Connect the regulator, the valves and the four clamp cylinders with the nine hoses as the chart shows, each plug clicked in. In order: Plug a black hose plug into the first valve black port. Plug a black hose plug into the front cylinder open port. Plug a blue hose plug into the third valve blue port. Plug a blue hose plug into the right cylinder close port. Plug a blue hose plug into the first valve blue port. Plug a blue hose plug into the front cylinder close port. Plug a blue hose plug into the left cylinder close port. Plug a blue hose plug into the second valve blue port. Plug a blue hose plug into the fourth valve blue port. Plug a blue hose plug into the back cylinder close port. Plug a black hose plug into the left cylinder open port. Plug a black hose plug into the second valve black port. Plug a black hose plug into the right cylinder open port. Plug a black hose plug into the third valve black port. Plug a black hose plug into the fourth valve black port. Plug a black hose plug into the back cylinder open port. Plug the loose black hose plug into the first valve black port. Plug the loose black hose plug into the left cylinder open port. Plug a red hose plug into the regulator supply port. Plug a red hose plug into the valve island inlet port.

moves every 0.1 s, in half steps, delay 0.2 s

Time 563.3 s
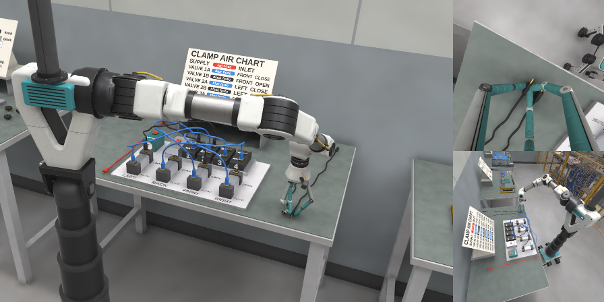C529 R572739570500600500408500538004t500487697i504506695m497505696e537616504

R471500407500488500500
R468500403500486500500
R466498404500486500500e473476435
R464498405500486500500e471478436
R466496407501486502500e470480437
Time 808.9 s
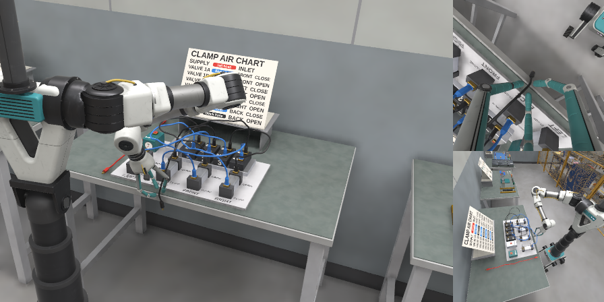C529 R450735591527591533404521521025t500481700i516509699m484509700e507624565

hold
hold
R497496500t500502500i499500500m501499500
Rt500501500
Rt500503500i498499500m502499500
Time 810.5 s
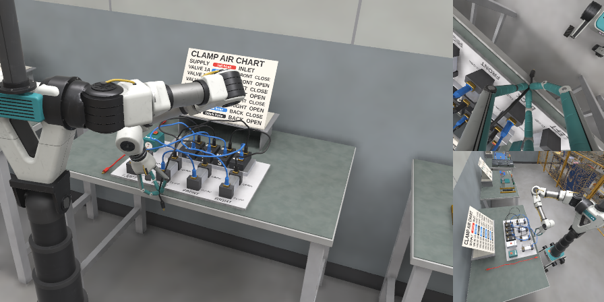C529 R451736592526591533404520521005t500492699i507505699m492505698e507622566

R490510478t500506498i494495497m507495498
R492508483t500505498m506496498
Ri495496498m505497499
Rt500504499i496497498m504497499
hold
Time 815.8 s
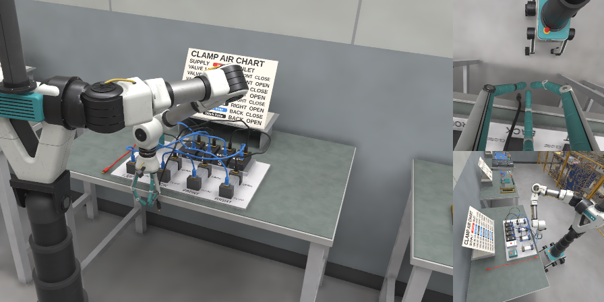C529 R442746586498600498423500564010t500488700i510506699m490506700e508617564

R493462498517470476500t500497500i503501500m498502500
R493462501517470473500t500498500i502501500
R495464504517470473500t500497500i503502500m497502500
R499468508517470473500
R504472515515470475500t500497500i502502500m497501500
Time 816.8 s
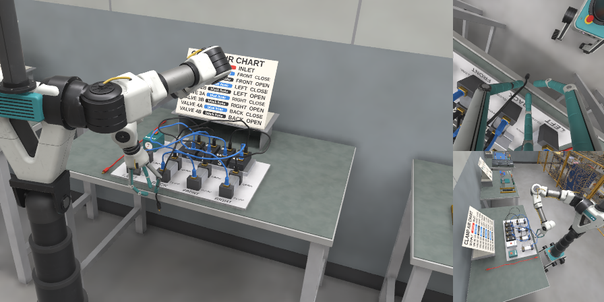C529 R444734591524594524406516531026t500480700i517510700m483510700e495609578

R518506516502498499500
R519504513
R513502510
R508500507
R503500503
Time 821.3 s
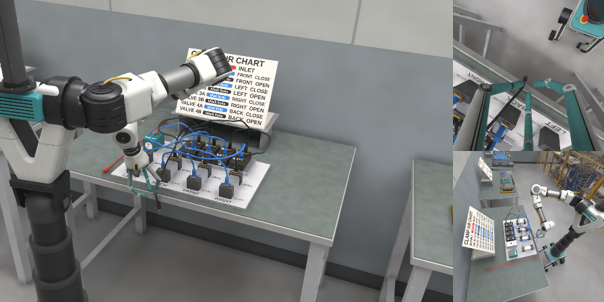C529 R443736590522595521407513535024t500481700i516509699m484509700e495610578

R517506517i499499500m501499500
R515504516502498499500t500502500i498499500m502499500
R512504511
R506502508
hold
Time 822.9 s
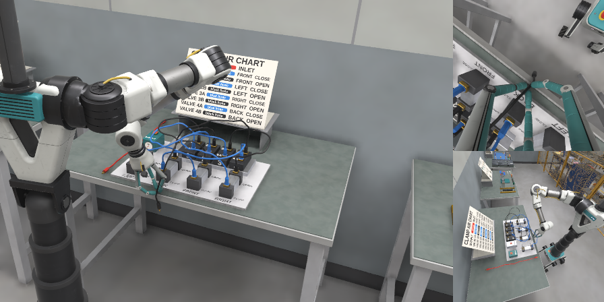C529 R448737595526593527406518528010t500490700i511507699m490506700e495609578

Rt500508499i495497500m506496499
R496496498t500503499i494496499
R495494497i493496499m502497499
R492490493t500503498i492495498
R490486488
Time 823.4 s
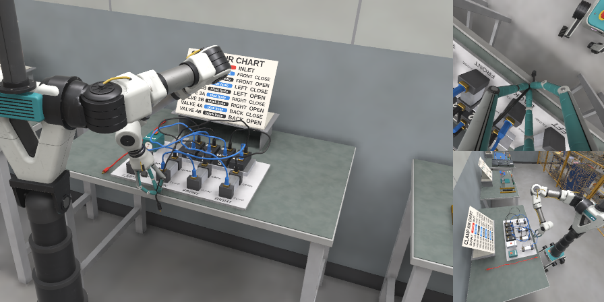C529 R448737595526593527406518528005t500493701i509506701m492506701e495609578

R487480484t500510496i489494495m510494496
R486474483500502500500t500520492i477486488m524486489
R485470484t500530486i465479479m535479480
R484462490498504501500t500533484i462478477m538477477
R486458496497504503500
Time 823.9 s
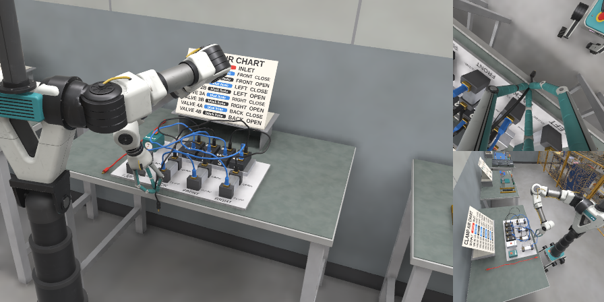C529 R447735593526593527406518528003t500493701i506504701m492506700e494608578

R488454502497506505500i463480478m538477478
R491450502497508505500
R493446503497510505500
R494446505497510505500
R493450508
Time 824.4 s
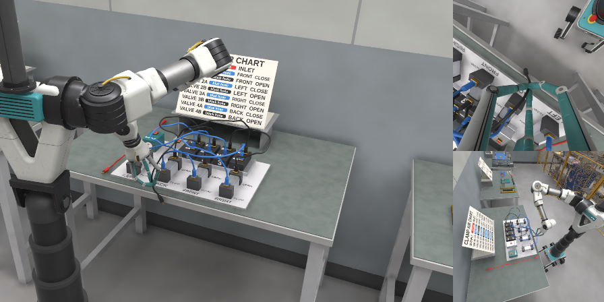C529 R445727592524594524406516531002t500494700i505502700m492506700e496602576

R495456509497504503500
R496464511
R497470513498502501500
R499476514t500532485
R499480511
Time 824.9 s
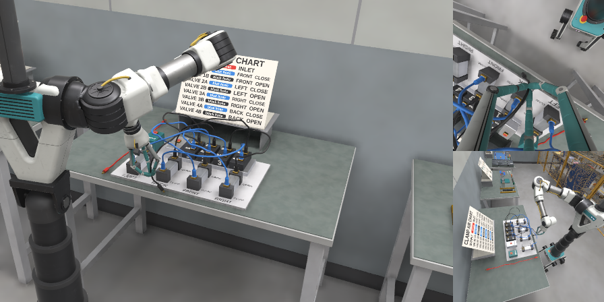C529 R444717594523595521407515535002t500494700i505502700m492506700e498595572

hold
hold
hold
hold
hold
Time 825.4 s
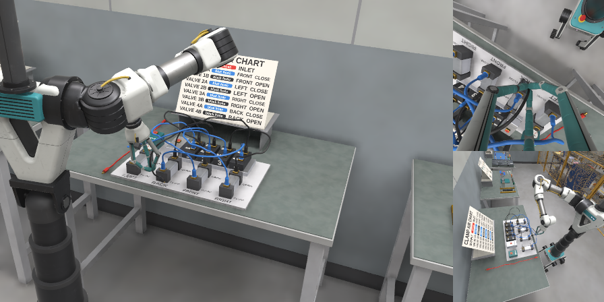C529 R444714596522595521407514535001t500494700i505502700m493507700e499593570

hold
R497498493
R494498487
R493500475
R492500468
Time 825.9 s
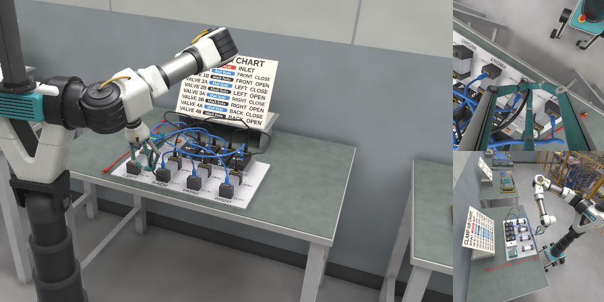C529 R444714596522595521407514535001t500494700i505502700m493507700e499593570

R491504464
R491506466
R491512473
R495518484
R497520490
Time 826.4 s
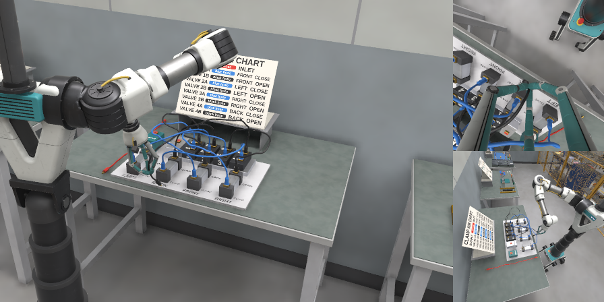C529 R443714591522595521407514535001t500494700i505502700m493507700e499594571

R499520496
R499518496
R499514496
R497508497
hold
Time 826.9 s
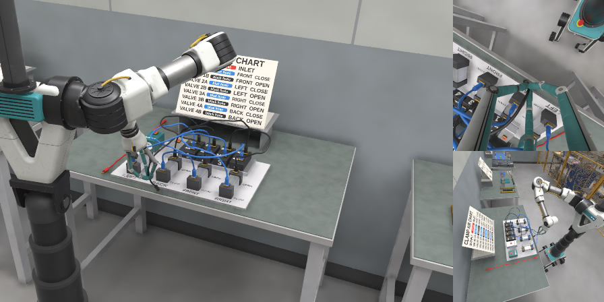C529 R443719588522595521407514535001t500494700i505502700m493507700e498597573

hold
hold
R503496503
R506494508
R512492511
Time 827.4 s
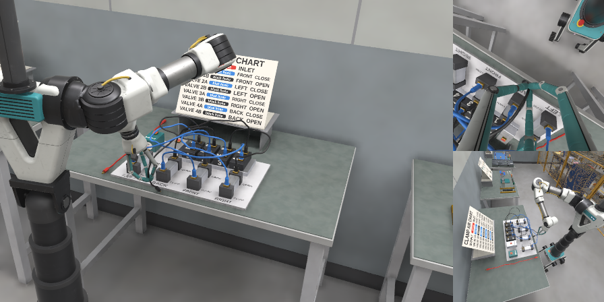C529 R443720588522595521407514535001t500494700i505502700m493507700e498598573

R513492510
R512494508
R508496507t500531485i465481479m537476479
Rt500521490i475487486m527482486
Rt500502496i496498495m506494495
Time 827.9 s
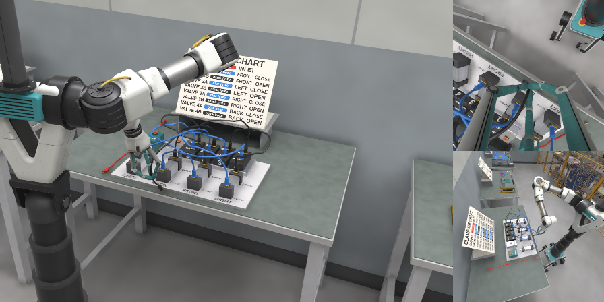C529 R445719590522595521407514535001t500494700i505502700m493507700e500597571

Rt500488499i510507499m492503499
Rt500487500i512509500m490505500
Rt500487502i513510502m489506502
R497498500t500496501i505504501m495502501
Ri501500500m499500500
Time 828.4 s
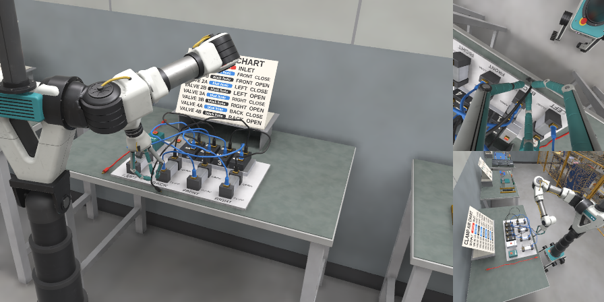C529 R446719591522595521407514535018t500483699i513507698m487508699e500597570

Rt500502500i499499500m501499500
Ri499499500
hold
hold
R495502497505500493500
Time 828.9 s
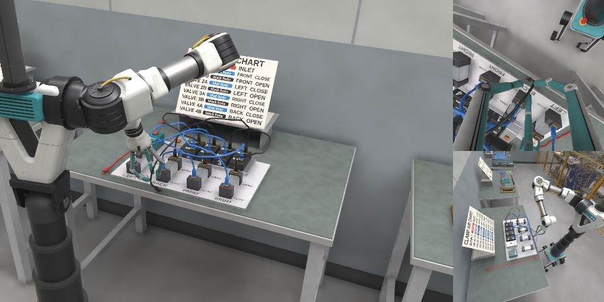C529 R446719591522595521407514535027t500480700i518510699m482510700e500597570

R491508492511500488500
R486514489519500479500
R481520487527500473500
R480522488532500469500
R480526488533500468500
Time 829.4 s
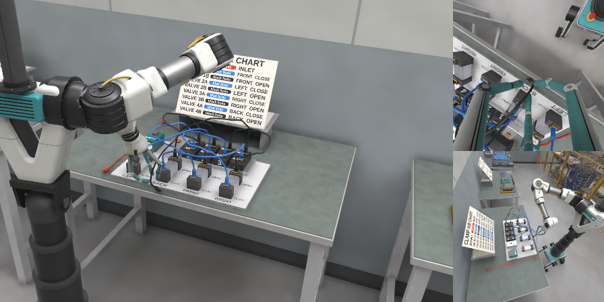C529 R446720591527593525408517536027t500480700i517510699m482510700e496599575

R484526490535500467500
R488528492535500467500
R492530493535498467500
R496532495533498468500
R498528494529500472500e404590521
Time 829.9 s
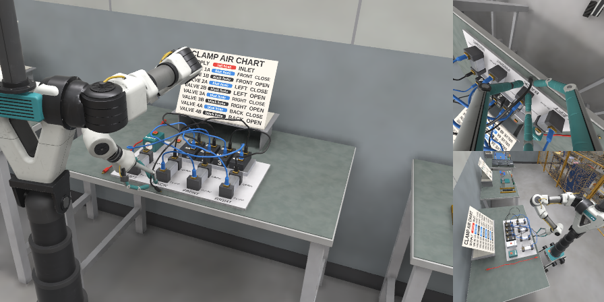C529 R444725590548574546414530542027t500480700i517510699m482510700e472616593

R499522493522500477500e420566513
R499512496514500486500e447536507
hold
R499500498
hold
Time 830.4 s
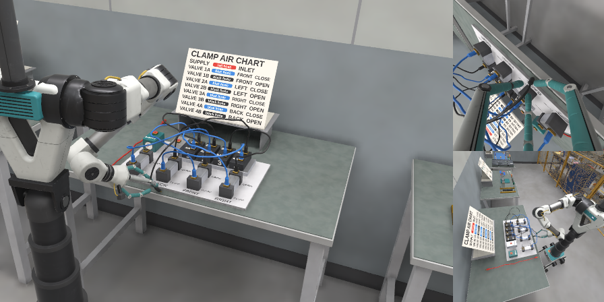C529 R445729590559556558419536547027t500480700i517510699m482510700e452633598

hold
R501506504t500499500
R505512509t500501500i498499500m502499500
R507516512t500505498i495497498m506497498
R506514511t500502500i499499500m501499500
hold
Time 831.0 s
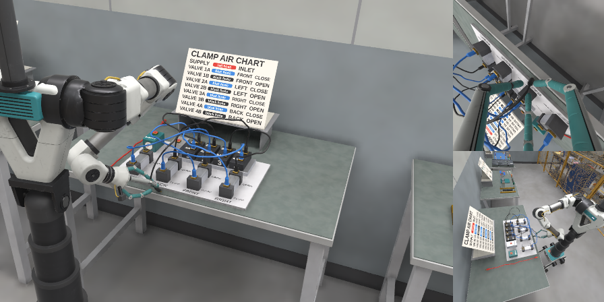C529 R445730591559556558420536547026t500480700i517510699m483510700e451634598

Rm498501501
hold
Rt500501500i499500500m501500500
hold
Rt500503500i498499500m502499500
Rt500505500i496498500m504498500
Rt500505500i496498500m504498500
Rt500505500i496498500m504498500
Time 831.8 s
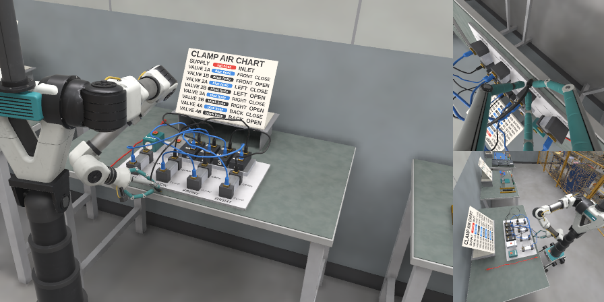C529 R446732592559556558420536547020t500484700i515508699m485508699e452634598

Rt500505500i496498500m504498500
Rt500505500i496498500m504498500
Rt500506500i496498500m504497500
Rt500506499i496498500m505497499
Rt500507499i496497500m505496499
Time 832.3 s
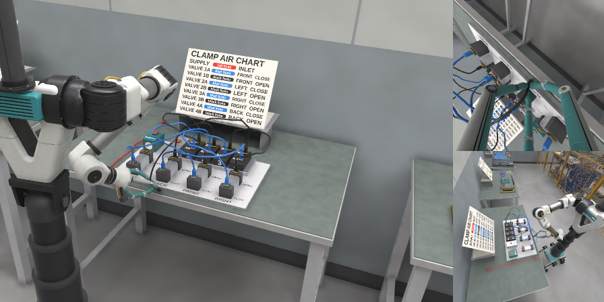C529 R446732592559556558420536547006t500492700i508505699m491506700e452634598

Rt500502499i496497500m501498499
Ri495497500
Ri499499499
Rt500512496i490494495m512493495
hold
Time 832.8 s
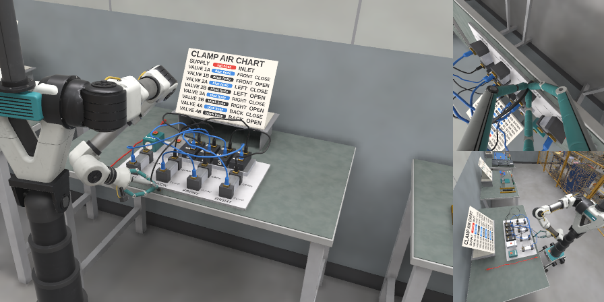C529 R446732592559556558420536547004t500492701i505503700m490506701e452634598

Ri491494496
hold
hold
R495490497497502503500
R491478495492504506500
R484462493486506514500
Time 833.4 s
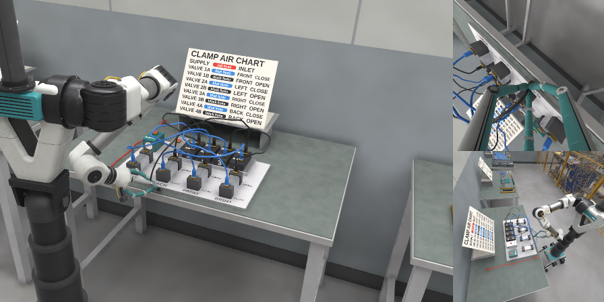C529 R446732592559556558420536547002t500494700i504504700m491507700e452634598

R477448490481508518500
R470436491476512522500e566414490
R464426493475516523500
R460420499473520524500
R458416503472522525500
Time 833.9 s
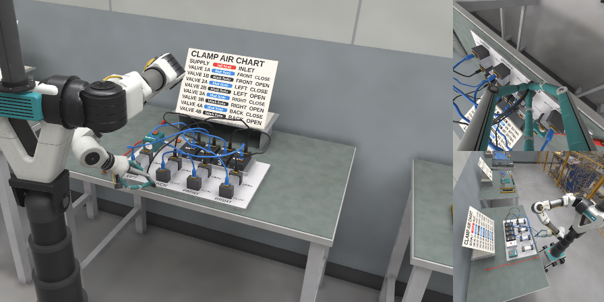C529 R442724590555569547418533548002t500494700i504504700m491507700e458623598

R455416505472522525500
R457416507473522527500
R459412513477522529500
R464408522481524531500
R467402529487524531500
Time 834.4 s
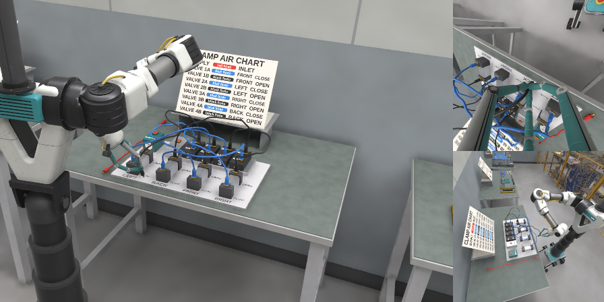C529 R433709590547585524421528554002t500494700i504504700m491507700e473606592

R468398534490524532500
R468398536491526530500
R466402540493528529500
R473412553495530525500
R480420565496534521500
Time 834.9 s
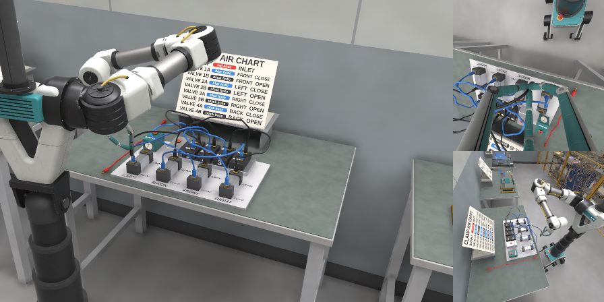C529 R426690595529595509426517565002t500494700i504503700m491507700e488595581

R488430574498538517500
R490440580499542514500
R492450586500542510500e491490505
R492460589499544506500e481490515
R495476592500544503500e472494523
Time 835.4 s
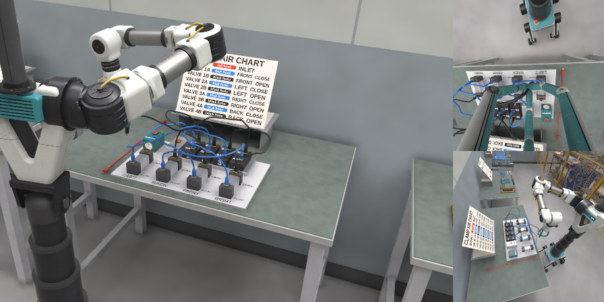C529 R422676607518598501441509580002t500494700i504503700m491507700e492592577

R497492592500544500500
R499506594500544497500
R497514592499544496500
R496514581502538496500
R496512565502530496500
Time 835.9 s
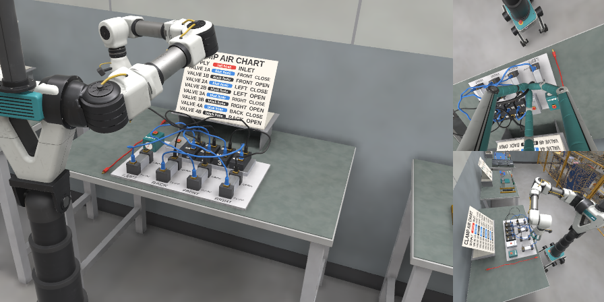C529 R421672626514599495468509594002t500494700i504503700m492507700e485591582

R497506538
R498500517502508499500
R498498504
hold
hold
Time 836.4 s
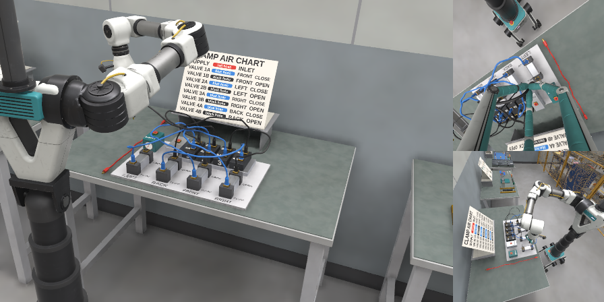C529 R421674638515598492488510599002t500494700i504503700m492507700e478594587

R501508507499502498500
R505520519496504498500
R512540534493508498500
R515554544490510498500
R517562550489510499500
R516564551490510498500
